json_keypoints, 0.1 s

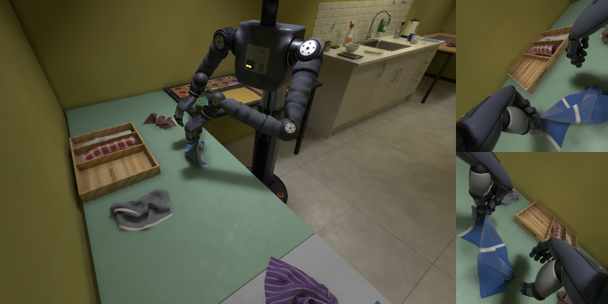R 385 -223 139, 2 2 -100, 98 -22 2, 54, tips 15 12 125, 21 82 125, 4 81 125, -12 82 121, -27 82 109. L 484 -73 143, 1 -1 -100, -77 64 -2, 0, tips 14 -37 126, 20 -50 125, 4 -47 125, -13 -47 121, -28 -48 109. Base. Camera 1059 566 732, -63 -48 -61, -62 78 2
{"right": {"points": [382.3, -225.5, 258.5, 348.7, -214.7, 138.0, 421.0, -230.7, 139.1], "thumb": [15.2, 12.4, 124.6], "index": [20.7, 81.6, 125.4], "middle": [4.2, 81.2, 125.3], "ring": [-12.4, 82.0, 121.5], "little": [-27.1, 82.5, 109.3]}, "left": {"points": [482.2, -72.4, 262.8, 476.1, -66.9, 142.7, 491.5, -79.7, 143.0], "thumb": [14.3, -36.8, 125.6], "index": [20.4, -49.6, 125.3], "middle": [3.6, -47.4, 125.3], "ring": [-12.7, -46.9, 121.1], "little": [-27.8, -48.4, 108.7]}, "base": [0.0, 0.0, 0.000]}

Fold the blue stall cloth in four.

{"right": {"points": [377.6, -240.8, 263.0, 348.2, -222.8, 141.8, 421.9, -242.9, 145.1], "thumb": [15.3, 10.9, 124.5], "index": [20.7, 82.7, 125.3], "middle": [4.3, 82.3, 125.2], "ring": [-12.4, 83.1, 121.4], "little": [-27.5, 84.2, 109.3]}, "left": {"points": [482.4, -74.4, 280.4, 480.5, -70.2, 160.1, 496.0, -82.8, 161.1], "thumb": [18.0, -65.4, 113.7], "index": [19.4, -34.3, 118.6], "middle": [4.5, -41.3, 121.9], "little": [-27.7, -48.4, 108.7]}, "base": [-0.2, 0.0, 0.000]}
